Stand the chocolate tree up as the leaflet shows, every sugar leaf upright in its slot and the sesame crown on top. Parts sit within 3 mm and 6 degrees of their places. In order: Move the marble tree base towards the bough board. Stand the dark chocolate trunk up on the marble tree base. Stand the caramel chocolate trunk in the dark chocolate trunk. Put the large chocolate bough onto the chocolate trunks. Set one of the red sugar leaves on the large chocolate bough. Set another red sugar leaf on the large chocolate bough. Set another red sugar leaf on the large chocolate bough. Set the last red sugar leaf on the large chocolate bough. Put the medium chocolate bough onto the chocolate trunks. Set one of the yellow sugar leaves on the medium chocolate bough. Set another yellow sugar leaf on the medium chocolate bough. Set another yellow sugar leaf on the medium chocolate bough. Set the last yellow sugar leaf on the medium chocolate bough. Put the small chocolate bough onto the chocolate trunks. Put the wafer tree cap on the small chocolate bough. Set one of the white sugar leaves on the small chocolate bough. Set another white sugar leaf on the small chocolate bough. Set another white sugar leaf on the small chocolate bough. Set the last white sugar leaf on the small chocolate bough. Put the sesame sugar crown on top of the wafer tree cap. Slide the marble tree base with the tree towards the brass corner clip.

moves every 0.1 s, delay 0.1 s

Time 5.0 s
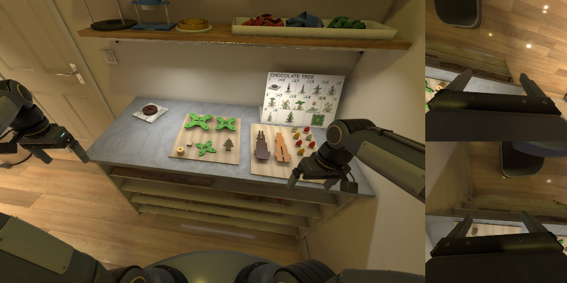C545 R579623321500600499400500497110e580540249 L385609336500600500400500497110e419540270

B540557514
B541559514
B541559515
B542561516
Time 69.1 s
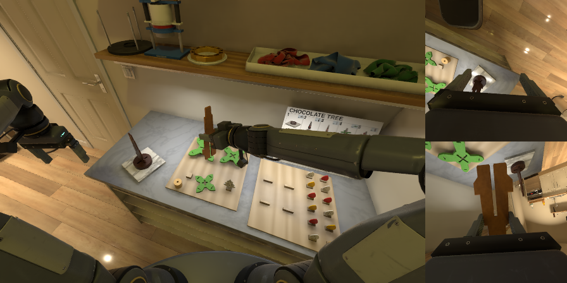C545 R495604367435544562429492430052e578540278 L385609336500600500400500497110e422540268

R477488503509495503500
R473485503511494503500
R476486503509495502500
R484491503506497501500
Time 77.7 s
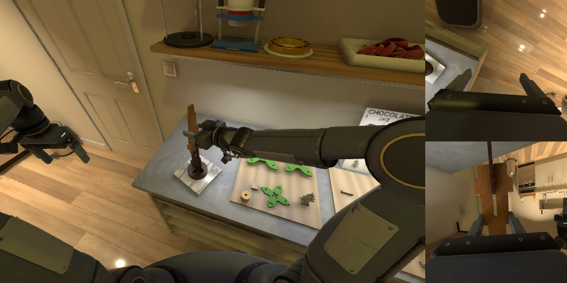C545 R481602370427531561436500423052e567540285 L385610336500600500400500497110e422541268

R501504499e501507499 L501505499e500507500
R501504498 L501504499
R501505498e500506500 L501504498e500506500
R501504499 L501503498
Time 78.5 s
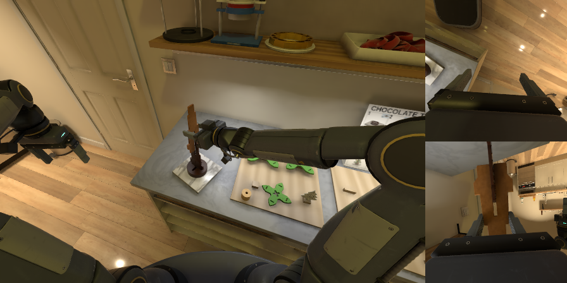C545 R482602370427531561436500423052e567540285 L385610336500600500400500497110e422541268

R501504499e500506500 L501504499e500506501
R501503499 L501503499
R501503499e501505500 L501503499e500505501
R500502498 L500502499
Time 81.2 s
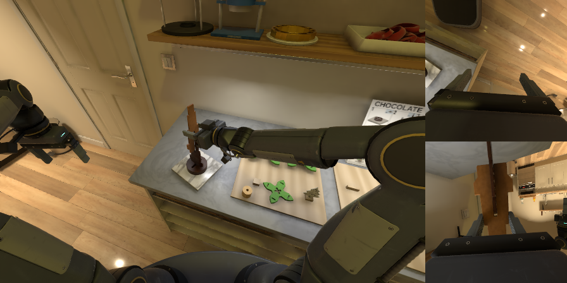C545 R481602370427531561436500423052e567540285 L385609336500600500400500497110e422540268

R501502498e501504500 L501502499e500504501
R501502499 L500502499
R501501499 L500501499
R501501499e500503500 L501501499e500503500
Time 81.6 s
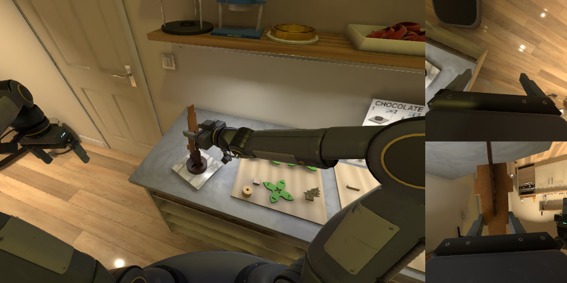C545 R482602370427531561436500423052e567540285 L385609336500600500400500497110e422540268

R501502499 L501502498
R501502499 L501502498
R500502499e500504500 L501502499e500504501
R500504499 L501503499
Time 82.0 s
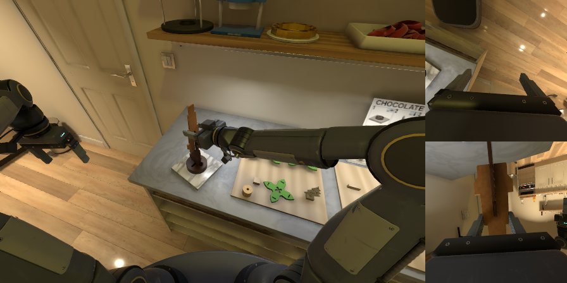C545 R482602370427531561436500423052e567540285 L385610336500600500400500497110e422541268

R501503499 L501503499
R501502498e501504500 L501503499e500504501
R501504498 L501504499
R501504499e500506500 L501503499e500506501
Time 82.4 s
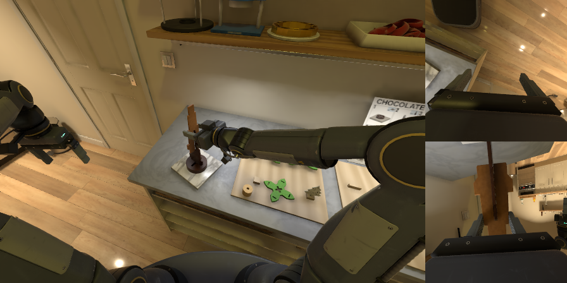C545 R481602370427531561436500423052e567540285 L385610336500600500400500497110e422540268

R501503499 L500503499
R501504499e500506500 L500504499e500506501
R501504499 L501504499
R501504499e501507500 L501504499e500507500
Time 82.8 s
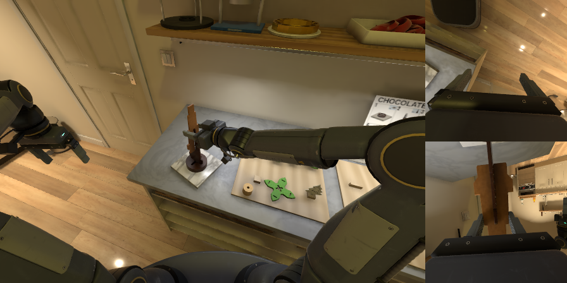C545 R482602370427531561436500423052e567540285 L385610336500600500400500497110e422540269

R500503499 L501503499
R501505499e500507500 L501504499e500507501
R501504499 L501504499
R501505499e501507500 L501505499e500507501
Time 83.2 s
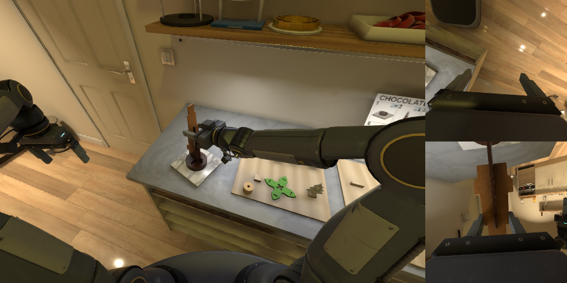C545 R482602370427531561436500423052e567540285 L385609336500600500400500497110e422540268

R500504499 L501505499
R501505499e500507500 L501505499e500507500
R501504498 L501504499
R501505498e501507500 L501504499e500507501
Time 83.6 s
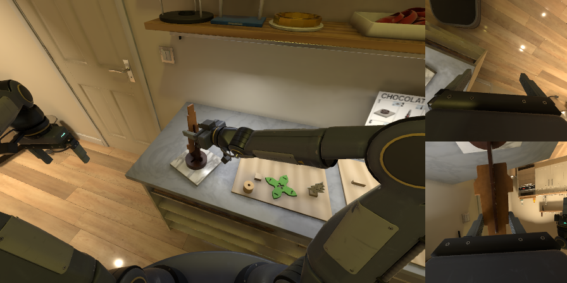C545 R481602370427531561436500423052e567540285 L385609336500600500400500497110e422540268

R501504499 L500504499
R501505500e500507500 L501505499e500507501
R501504499 L501505499
R500505498e500507500 L501505499e500507500
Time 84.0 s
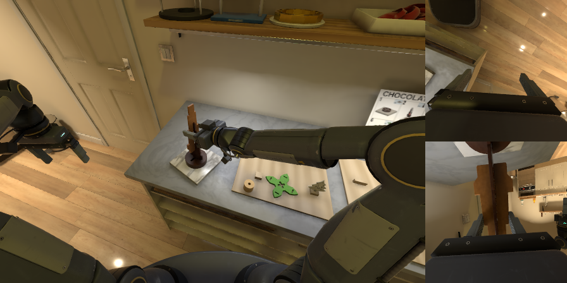C545 R482602370427531561436500423052e567540285 L385609336500600500400500497110e422540269

R501504499 L500504499
R501505499e500507501 L501505499e500507500
R501504499 L501504499
R501505499e500507500 L501504498e500507500
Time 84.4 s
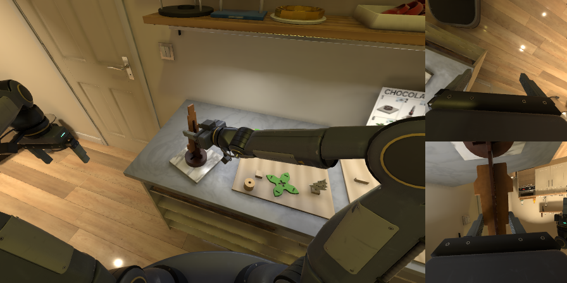C545 R482602370427531561436500423052e567540285 L385610337500600500400500497110e422540269

R501504499 L500504499
R501504499e500506500 L501504499e500506501
R500503499 L501504499
R500504499e500506500 L501504499e500506500
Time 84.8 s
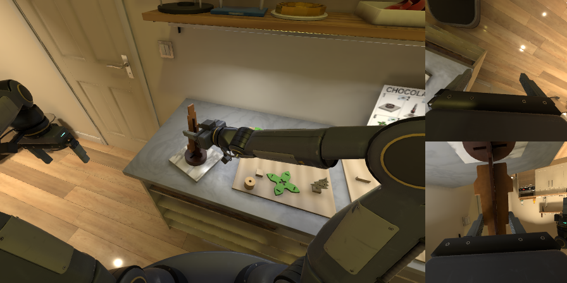C545 R482602370427531561436500423052e567540285 L385609336500600500400500497110e422540268

R501504499 L500503499
R501504499e501506500 L501503499e500505501
R501503499 L501503499
R501503499e501505500 L501503499e500505501
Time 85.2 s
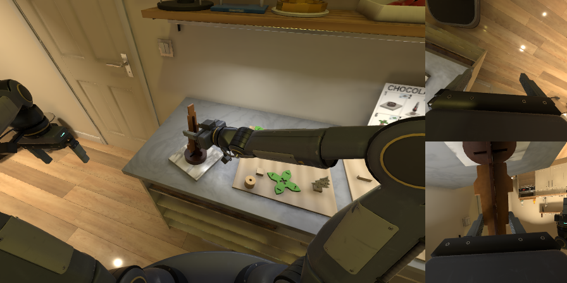C545 R481602370427531561436500423052e567540285 L385609336500600500400500497110e422540268

R501502498 L501503499
R501503499 L501503499
R501502499e500504500 L501502499e500504500
R500503499 L500502499
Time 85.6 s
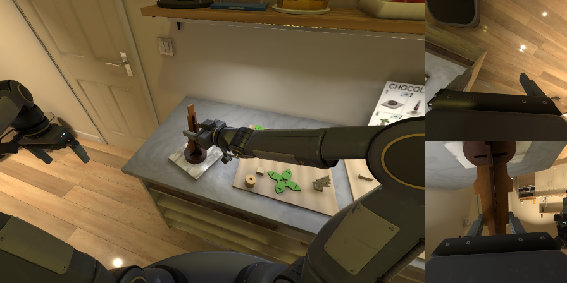C545 R482602370427531561436500423052e567540285 L385610336500600500400500497110e422540269

R501502499 L500502499
R501501499e500503500 L501501499e500503501
R501502499 L501502499
L501501499
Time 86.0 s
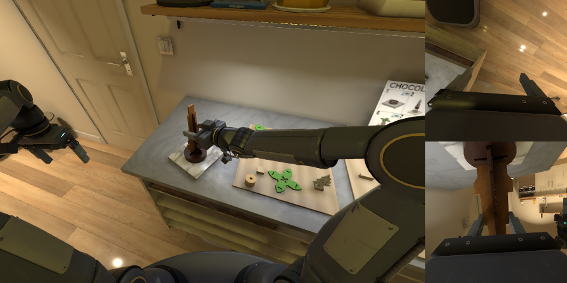C545 R482602370427531561436500423052e567540285 L385609336500600500400500497110e422540269

R500500499
L501501499
R501501498
Re502503500 Le500503500
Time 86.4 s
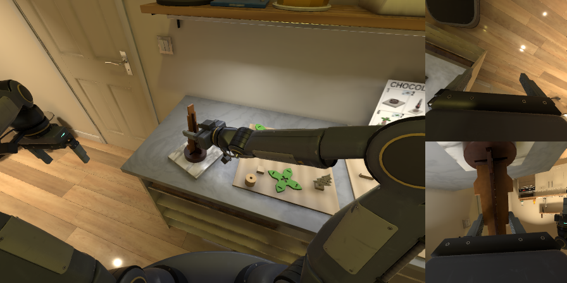C545 R481602370427531561436500423052e567540285 L385610336500600500400500497110e422540269

R501500499
hold
hold
hold
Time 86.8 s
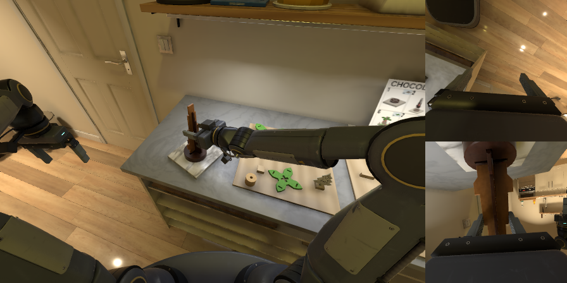C545 R482602370427531561436500423052e567540285 L385609336500600500400500497110e422540268

hold
L501500499
R501500499 L501501499
R501501499 L500502499
R501502499e500504500 L500502499e500504501
R500503499 L501502499
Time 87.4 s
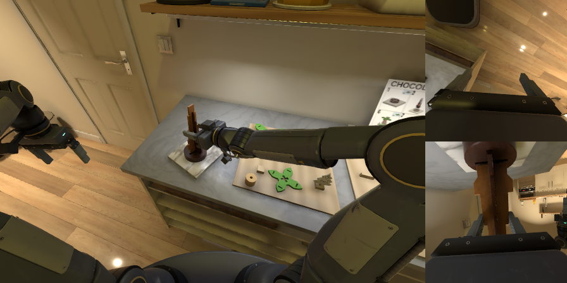C545 R482602370427531561436500423052e567540285 L385610336500600500400500497110e422540269

R500502499e500505499 L501502499e500505500
R501503499 L501503499
R501504499e501506500 L501504499e500505500
R501504499 L501504499
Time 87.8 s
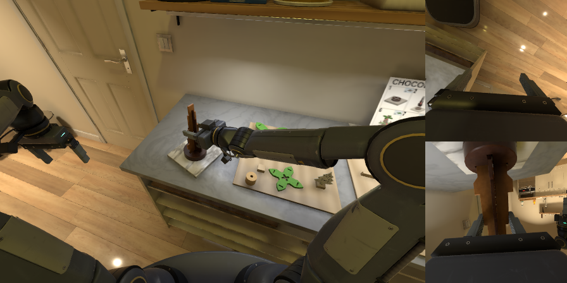C545 R481602370427531561436500423052e567540285 L385610337500600500400500497110e422540269

R501504499e501506500 L501504499e500506500
R501504498 L500503499
R501504499e500506499 L500504499e500506501
R501504499 L501504499
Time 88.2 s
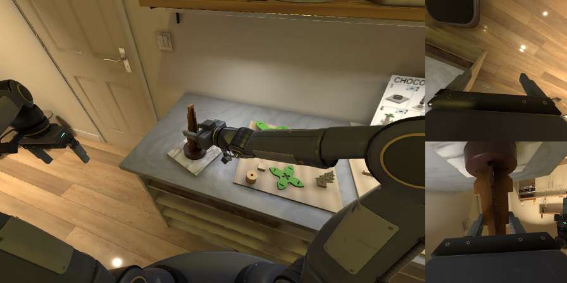C545 R482602370427531561436500423052e567540285 L385609336500600500400500497110e422540269

R501504499e501506500 L501504499e500506500
R501503498 L501502499
R501503499e501505500 L501503499e500505500
R500502499 L501502499
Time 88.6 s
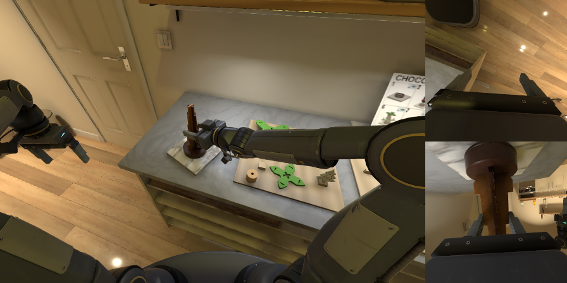C545 R482602370427531561436500423052e567540285 L385609336500600500400500497110e422540268

R500502499 L501502499
R501502499
hold
hold
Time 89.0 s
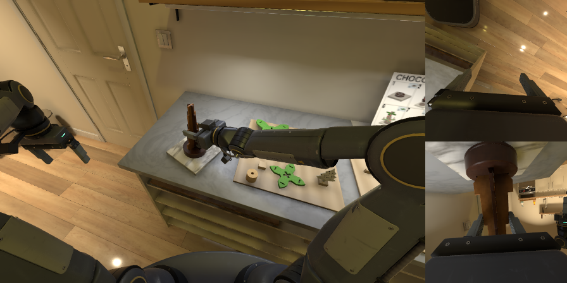C545 R482602370427531561436500423052e567540285 L385610337500600500400500497110e422540269

hold
R501499499500500500500
hold
hold
hold
hold
R501499499500500500523
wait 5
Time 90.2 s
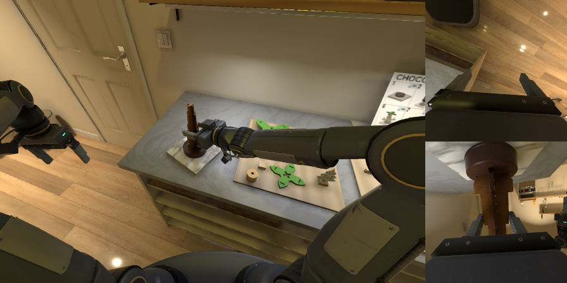C545 R482602370427531561436500423071e567540285 L385610336500600500400500497110e422540268

R500500499
hold
hold
hold
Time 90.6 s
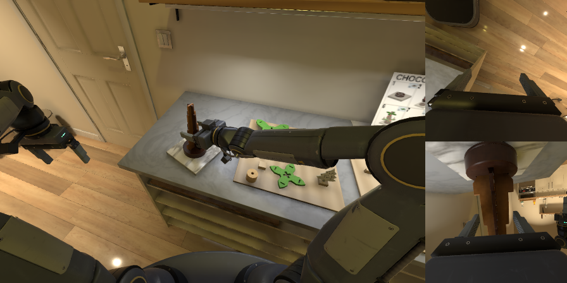C545 R481602370427531561436500423075e567540285 L385610336500600500400500497110e422540268

R505498496
R509497492
R514494487
R518492484
R520491483
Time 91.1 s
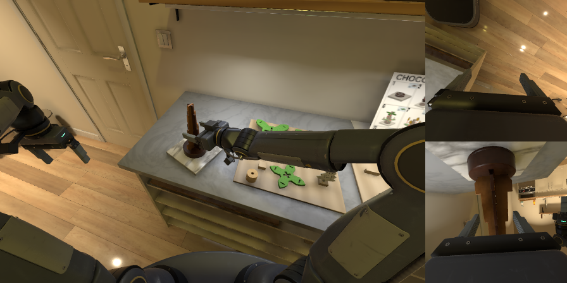C545 R485601367427531561436500423075e570539281 L385610336500600500400500497110e422540268

R519492483
R515493487
R510495492
R505498496
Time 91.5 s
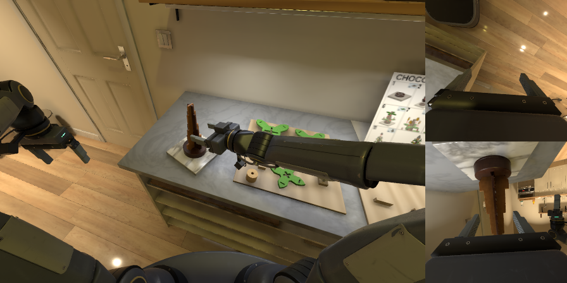C545 R493597361427531561436500424075e577538271 L385610337500600500400500497110e422540269

hold
hold
hold
R500498499 L501498499
R500494499e500495501 L501494499e500495500
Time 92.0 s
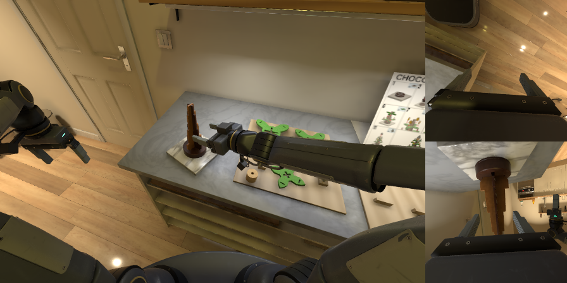C545 R493597360427531561436500423075e577538271 L385610337500600500400500497110e422540269

R500489499e500489501 L500488499e500489500
R501483499e500483501 L500483499e500483501
R501479499e500480500 L501479499e500480501
R501473499e501478498 L501474499e500478500
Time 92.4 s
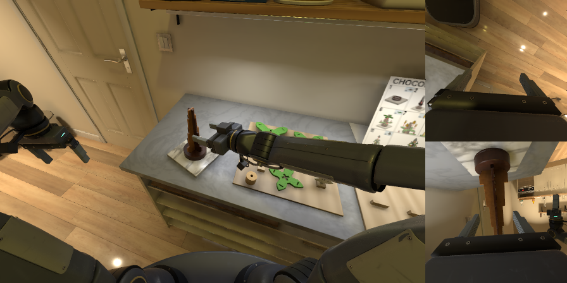C545 R493597360427531561436500423075e577538271 L385609337500600500400500497110e422540269

R501474499e501479498 L501474499e500479500
R501476499e501479499 L500476499e500479500
R501478499e500479500 L500478499e500479501
R501478499e500479500 L500478499e500479500
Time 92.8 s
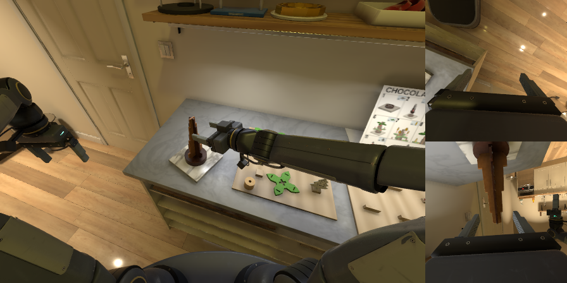C545 R493595360427531561436500423075e577539270 L385608336500600500400500497110e422541268

R501478499e500479500 L501478499e500479500
R501478499e500479500 L501478499e500479500
R501479499e500478501 L501478499e500478501
R501479499e500478501 L501478499e500478501
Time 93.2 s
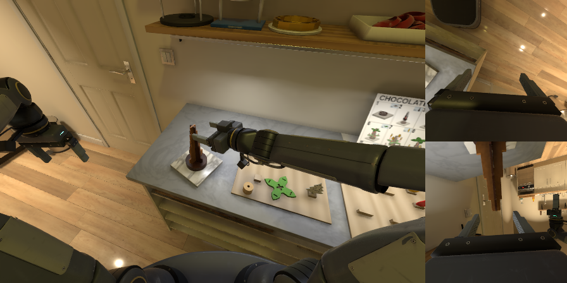C545 R493595360427531561436500423075e577538270 L385608336500600500400500497110e422540268

R500478499e500479501 L501478499e500479501
R500478499e500479500 L500478499e500480501
R501478499e500479500 L500478499e500479501
R501479499e500479501 L500479499e500479500
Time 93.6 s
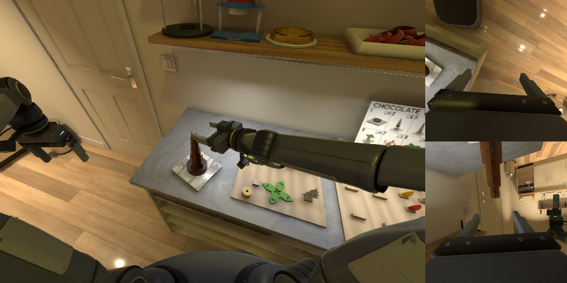C545 R493595360427531561436500423075e577538270 L385608337500600500400500497110e422540268

R501479499e500479501 L501479499e500479500
R500478499e500479500 L501478499e500479500
R500478498e499478500 L501478499e500479500
R501480498e499479501 L500479499e500479500
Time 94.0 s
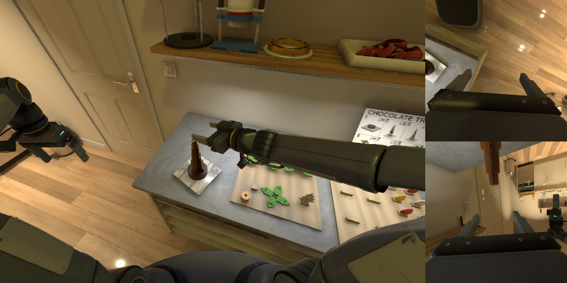C545 R493595360427531561436500423075e577538270 L385608337500600500400500497110e422540268

R501482499e499479502 L501481499e500479501
R501486499e498481504 L501486499e500481501
R501492499 L501492499
hold
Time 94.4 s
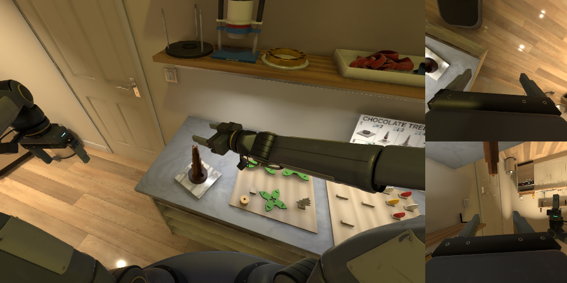C545 R493597360427531561436500423075e577538271 L385610337500600500400500497110e422540269

hold
hold
hold
R502500500498502502521
R505501501496504505500
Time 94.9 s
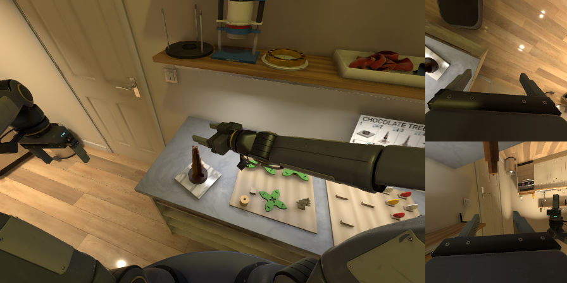C545 R493597360427531561435500424075e577538271 L385609337500600500400500497110e422540269

R508502501493507507500
R510502502490510510500
R511503502489511511500
R512504503489510511500
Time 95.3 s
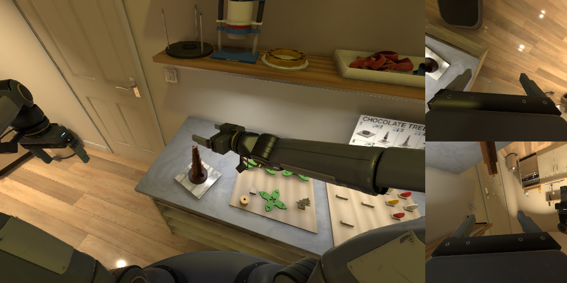C545 R497598361431530566428483433096e577538270 L385609337500600500400500497110e422540269

R512504503489510511500
R512504502489511510500
R512503502489511510500
R512503502489510511500
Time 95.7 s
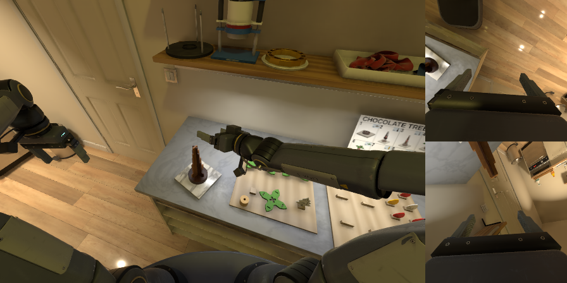C545 R501600363437531571423461449096e577538268 L385609337500600500400500497110e422540268

R512504503489510511500
R512505503489511511500
R511504502489511510500
R511504502489510510500
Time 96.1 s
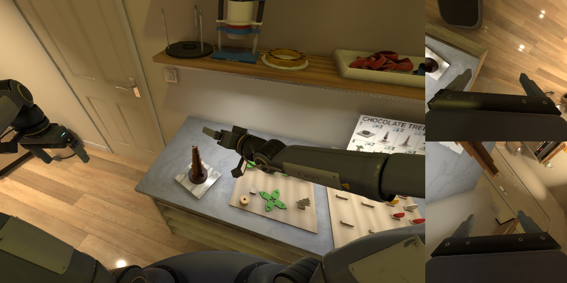C545 R506602364443534575425442469096e577538268 L385609337500600500400500497110e422540269

R512504503489510511500
R513504503490511511500
R513503502489511511500e494496497
R512504501489511511500
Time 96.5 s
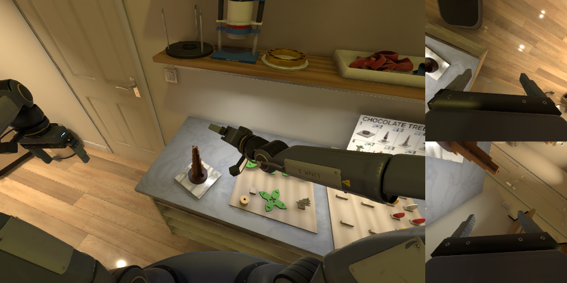C545 R511604366450538578432427491096e576537266 L385609337500600500400500497110e422540268

R511505502491511511500
R513509503492512511500
R513509503494513512500
R513509502495513512500
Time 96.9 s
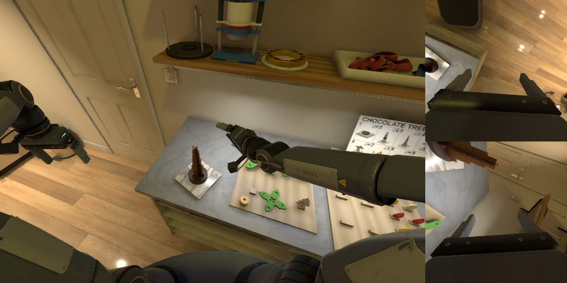C545 R516608367456541580445417512096e570536266 L385610337500600500400500497110e422540269

R514509502495513512500
R515510503494513512500
R514510503494513512500
R513510503495513512500
